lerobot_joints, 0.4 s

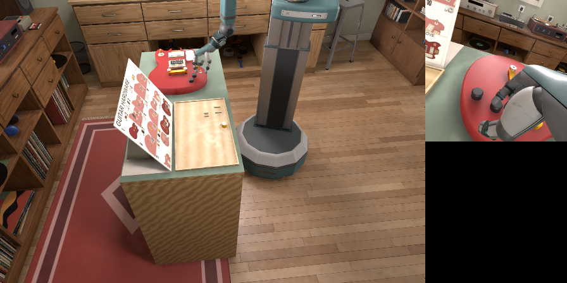R joints 57 57 121 -43 35, 360 -409 948, 41 1 -91, 9 -100 4, 20, tips 15 22 125, 15 71 126, 7 44 74. Torso joints 844. Base. Camera 1562 -25 1728, -67 -19 -72, -25 97 -2
{"j1.pos": 57.4, "j2.pos": 57.0, "j3.pos": 121.1, "j4.pos": -43.0, "j5.pos": 35.1, "grip.pos": 21, "thumb_x.pos": 15.0, "thumb_y.pos": 22.4, "thumb_z.pos": 124.5, "index_x.pos": 15.2, "index_y.pos": 71.0, "index_z.pos": 125.8, "middle_x.pos": 6.5, "middle_y.pos": 43.5, "middle_z.pos": 73.9, "t1.pos": 844.1, "forward.pos": 0.0, "left.pos": 0.0, "turn_left.pos": 0.0}

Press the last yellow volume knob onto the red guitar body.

{"j1.pos": 49.5, "j2.pos": 56.5, "j3.pos": 117.0, "j4.pos": -34.8, "j5.pos": 24.5, "grip.pos": 20, "thumb_x.pos": 15.3, "thumb_y.pos": 22.9, "thumb_z.pos": 124.5, "index_x.pos": 15.2, "index_y.pos": 70.8, "index_z.pos": 125.8, "middle_x.pos": 6.4, "middle_y.pos": 43.5, "middle_z.pos": 73.9, "t1.pos": 844.1, "forward.pos": 0.0, "left.pos": 0.0, "turn_left.pos": 0.0}
